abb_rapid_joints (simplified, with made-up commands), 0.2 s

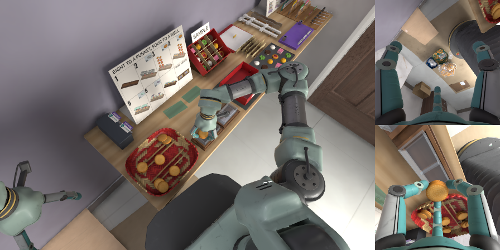R joints 92 58 -106 124 -125 92 90, 396 -272 71, 0 0 -100, -64 76 0, 41, tips 0 -29 146, 25 14 146, -24 14 146. L joints 120 62 -96 121 -111 125 -74, 378 303 294, 0 0 -100, 0 -100 0, 142, tips 0 82 147, 71 -41 147, -71 -41 147. Torso joints 307. Base. Camera 109 100 873, 38 -37 -85, -63 -77 5
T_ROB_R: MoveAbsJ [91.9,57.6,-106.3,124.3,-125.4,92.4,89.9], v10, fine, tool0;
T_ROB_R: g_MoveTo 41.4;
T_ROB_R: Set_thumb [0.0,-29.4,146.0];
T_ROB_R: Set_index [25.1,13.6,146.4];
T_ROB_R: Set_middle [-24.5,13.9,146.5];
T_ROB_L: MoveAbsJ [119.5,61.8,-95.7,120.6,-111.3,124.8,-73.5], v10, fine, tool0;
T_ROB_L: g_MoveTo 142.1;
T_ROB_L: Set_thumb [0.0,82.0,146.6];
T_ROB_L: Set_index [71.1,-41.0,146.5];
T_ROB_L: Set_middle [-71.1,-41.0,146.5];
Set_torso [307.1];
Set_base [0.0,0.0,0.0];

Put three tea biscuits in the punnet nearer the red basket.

T_ROB_R: MoveAbsJ [91.2,59.1,-106.9,123.7,-125.9,91.5,88.3], v60, fine, tool0;
T_ROB_R: g_MoveTo 26.5;
T_ROB_R: Set_thumb [0.0,-24.5,144.6];
T_ROB_R: Set_index [19.0,9.1,144.5];
T_ROB_R: Set_middle [-19.4,10.8,145.0];
Set_base [0.0,-0.1,0.0];
